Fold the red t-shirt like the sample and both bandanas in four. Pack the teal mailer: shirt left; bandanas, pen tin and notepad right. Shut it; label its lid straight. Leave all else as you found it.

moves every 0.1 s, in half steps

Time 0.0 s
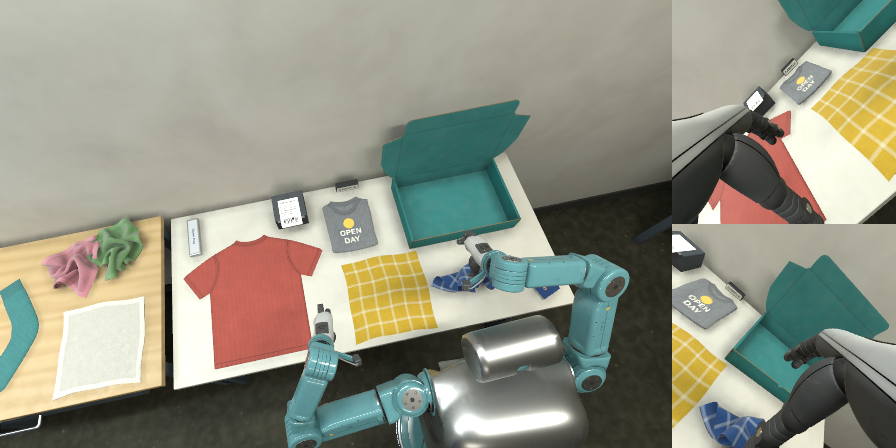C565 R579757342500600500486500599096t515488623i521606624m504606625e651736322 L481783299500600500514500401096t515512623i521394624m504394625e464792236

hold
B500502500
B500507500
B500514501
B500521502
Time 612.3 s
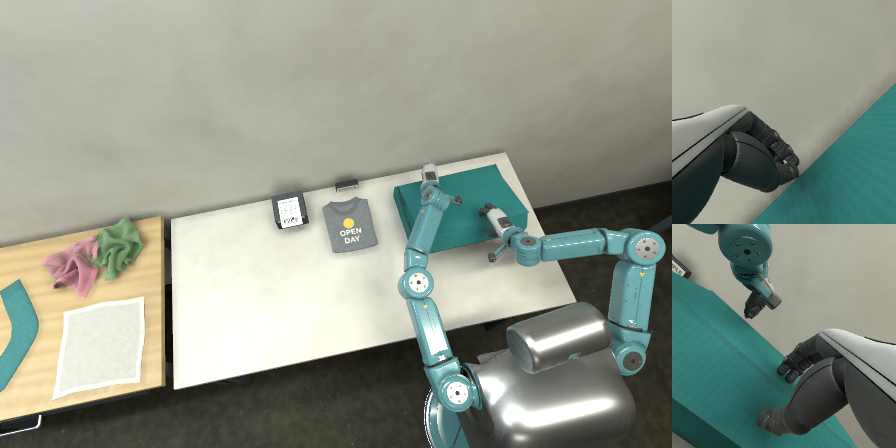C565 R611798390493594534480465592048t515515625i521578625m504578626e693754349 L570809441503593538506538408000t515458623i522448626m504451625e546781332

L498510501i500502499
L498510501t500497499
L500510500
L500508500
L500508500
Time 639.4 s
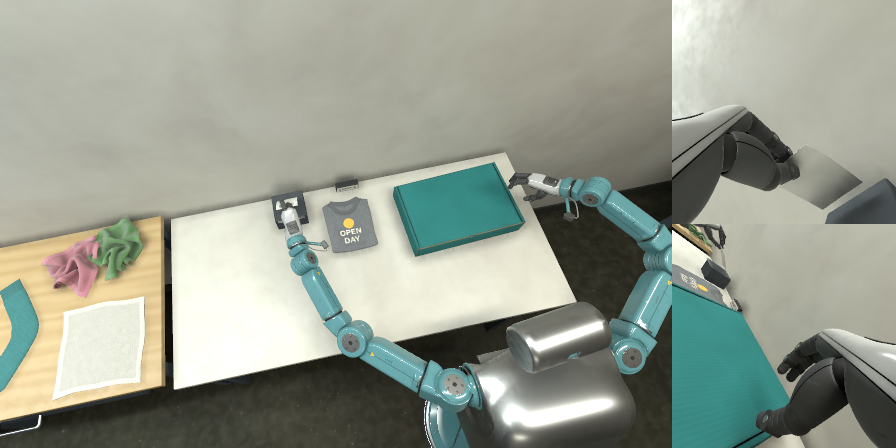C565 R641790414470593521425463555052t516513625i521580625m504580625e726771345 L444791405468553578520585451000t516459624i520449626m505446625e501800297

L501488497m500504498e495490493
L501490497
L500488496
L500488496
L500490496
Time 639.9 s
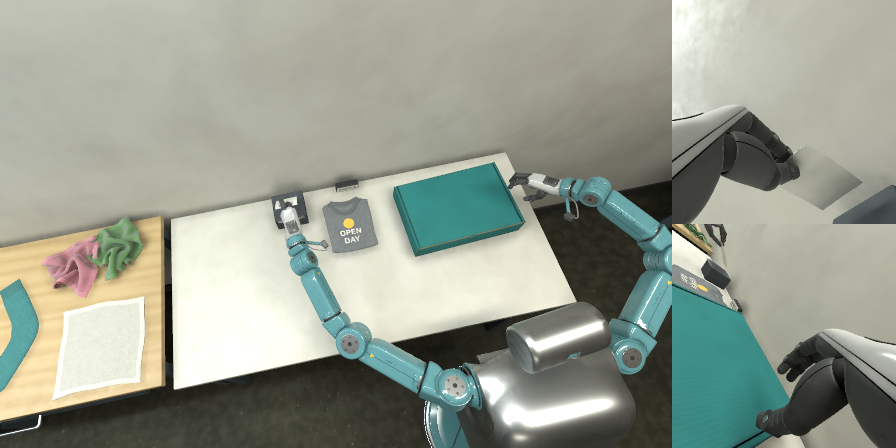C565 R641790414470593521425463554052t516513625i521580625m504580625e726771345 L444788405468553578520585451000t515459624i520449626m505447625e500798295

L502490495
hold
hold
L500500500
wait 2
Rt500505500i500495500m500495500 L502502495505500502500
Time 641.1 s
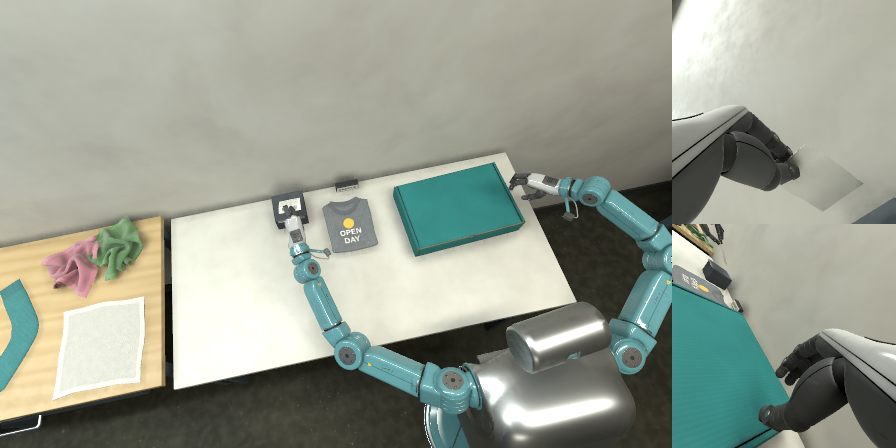C565 R641791415470593521424463554038t516520625i521572625m504573625e725772345 L448788399469539586514592463000t516459624i520449626m505447625e499810288

R495502504t500505499i500495500m500496500 L536508477523504508500
R493502505500498500500t500506499i500495500m500496500 L540512482520502507500
R491502506500496500500t500505500i500495500m500496500 L552510485513500506500
R500502500500500500500i500495500m500496500 L493494499501498502500
Rt500503500i500495500m500496500 L497496499
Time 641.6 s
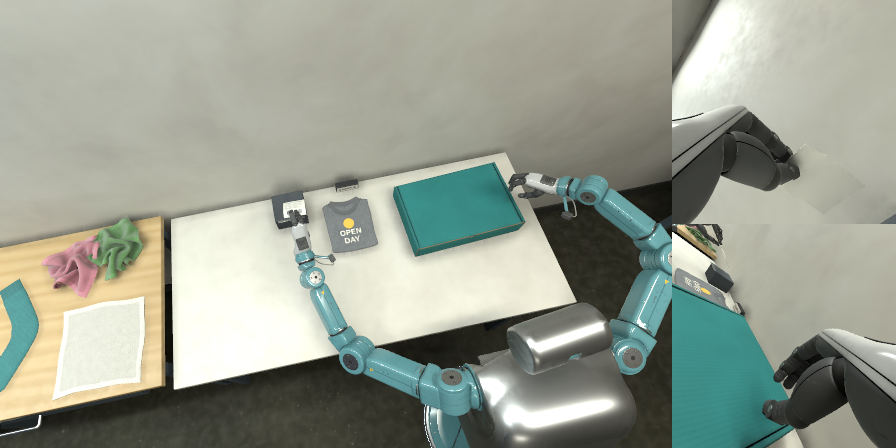C565 R640791415469593521424462552024t515527624i521565625m504567625e724772346 L452787396468530590509596472000t516459624i520449626m505447625e502820287

R502498499t500504500i500495500m500496500
Rt500505500i500495500m500496500
Ri500495500m500496500
Rt500505500i500496500m500495500
Rt500505500m500495500
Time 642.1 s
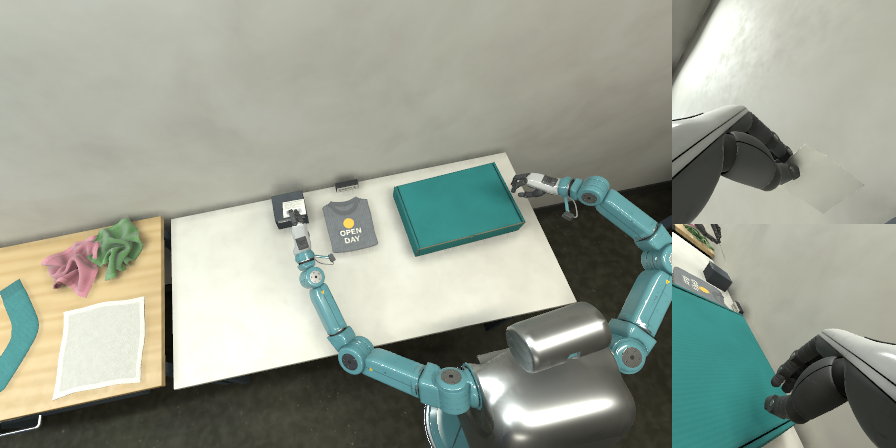C565 R640791415469593521424462553012t515532625i521558626m504561625e725772346 L452787396468529590509596472000t516459624i520449626m505447625e501820287

Rt500505500m500495500
Rt500505499i500496499m500499500
R499492498t500501500i500499500e497508503 L502492499e502490499
R499476496t500501500m500499500e494516507 L501474497502500499500e500470496
R500458496i500502500e488512507 L500454494e502450495
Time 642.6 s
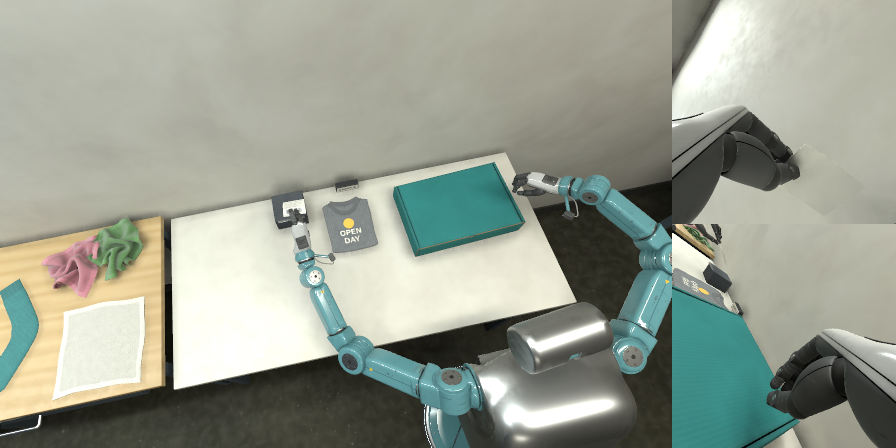C565 R640788415469593521424462553004t515537624i521555625m504558625e724774346 L452784396468529590509596473000t516459624i520449626m505447625e501817287

R501448497e483504505 L500446496e502438495
R502444499502500499500e477494503 L502444499e503434497
R500450500e477488501 L500450500e506440500
R501458502e480484497 L500458500e510448503
R501462502e480482497 L500462500e510450504
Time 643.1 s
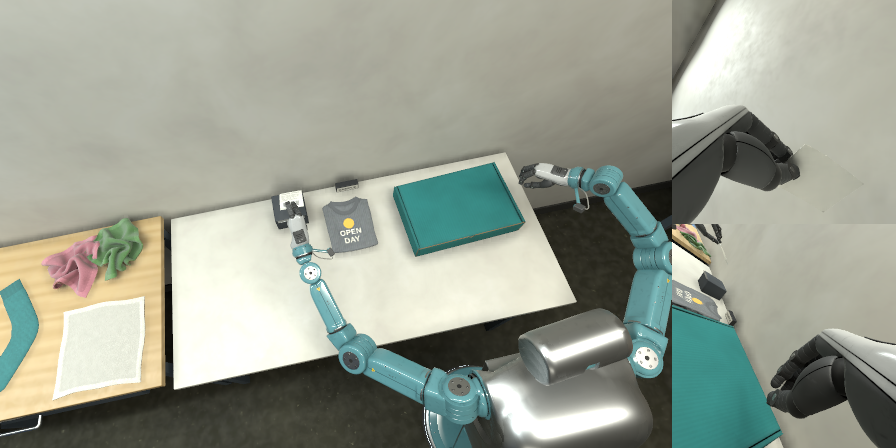C565 R640774414469592522424462552004t515538624i521556625m504556625e719772347 L452770395468529590510596473000t516459624i520449626m505447625e503801286

R501464502e479482496 L500462500e510448504
R498464501e476480495 L501464502e513446506
R499468503498502501500e474482495 L500468504e514444507
R498478505e473490496 L500480504e515452509
R498496505e477506501 L500496504498500501500
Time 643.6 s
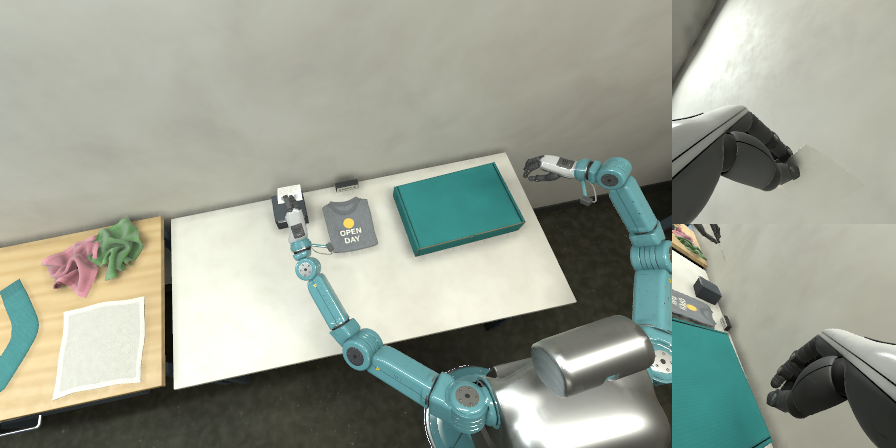C565 R640765415469593521424462553004t515538624i521557625m504556625e712767346 L452761396468529590509596473000t516459624i520449626m505447625e506787288

Re488510503
L499504503
hold
hold
R499500498500498500500 L516500496497500499500
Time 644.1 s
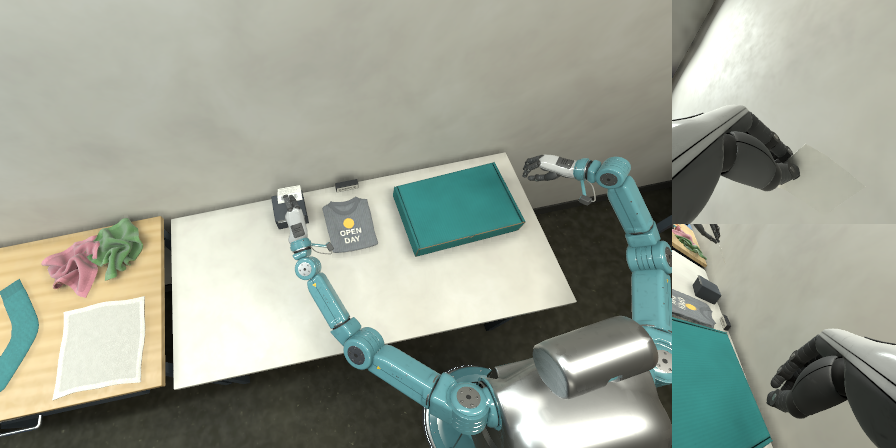C565 R640766415469593521424462553004t515538624i521557625m504556625e711769346 L452762396468529590509596472000t516459624i520449626m505447625e507786288

R496506501 L534504493494498496500
R492510501500498500500 L556506488490498496500
R489514500500496500500 L575508487487498494500
R490516502500496500500 L585512487487498494500
R490518502500496500500 L587516486484498493500
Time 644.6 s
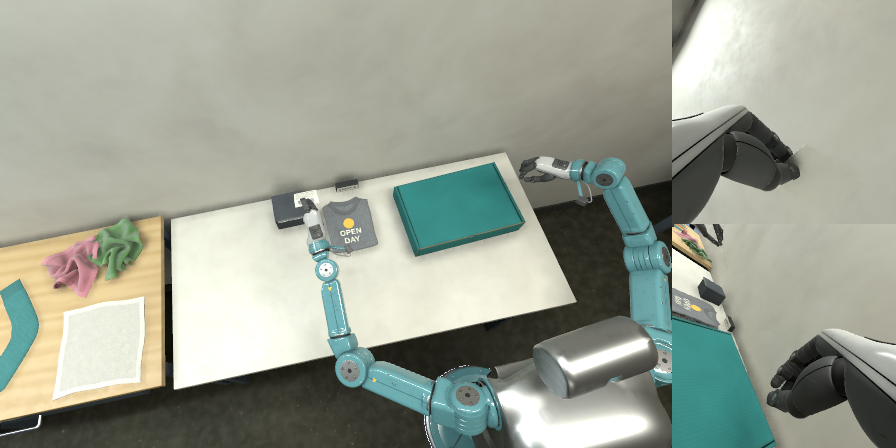C565 R638769415468593520423462551004t515538624i521557625m504556625e709770346 L468764393467538586514592464000t516459624i520449626m505447625e500786274

R488518503500496500500 L588514488484496493500
R488518503501496502500 L588514488484496493500
R488518503501494502500 L589516492488498496500
R486520502500494500500 L588516495492500497500
R486518502500496500500 L588518495
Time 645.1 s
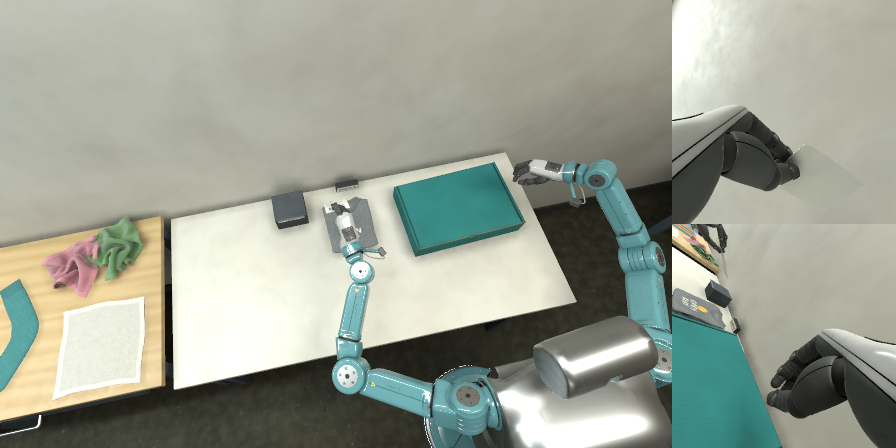C565 R635774416467592519421462547004t515538624i521557625m504556625e707773347 L491769390467550580519587454000t516459624i520449626m505447625e498783270

R486520502500496500500 L588518495497500499500
R487520501500494500500 L588518495e510516520
R486520502502494499500 L588518495e513516523
R486520503501496502500 L589518496498500501500e518520527
R486520503501496502500 L589520496e522524534
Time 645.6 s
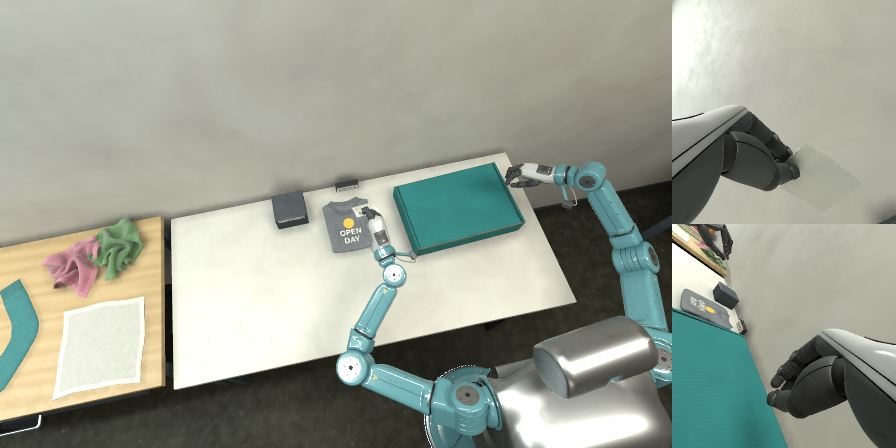C565 R631779416466592518419461543004t515538624i521557625m504556625e705775347 L515774388467551580520586453000t516459624i520449626m505447625e501789276

R486522503500494500500 L590522498
R486522502500494500500 L590520498497500499500
R486522502500494500500 L590518498
R486520502 L588516499e538526545
R486520502501496502500 L587518502e543522547
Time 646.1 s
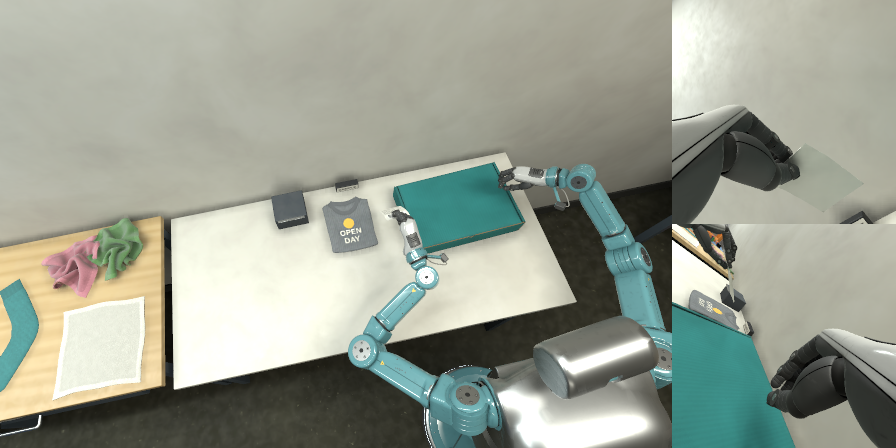C565 R627785417465592516417461540004t515538624i521557625m504556625e701778347 L539779388467552579520585452000t516459624i520449626m505447625e510796287

R486522502501494502500 L588516503e547522548
R486522503502494499500 L590514505499502498500
R486522503502494499500 L588514505
R484520502500494500500 L588514510498500501500
R486520502501496502500 L588514514e567512548
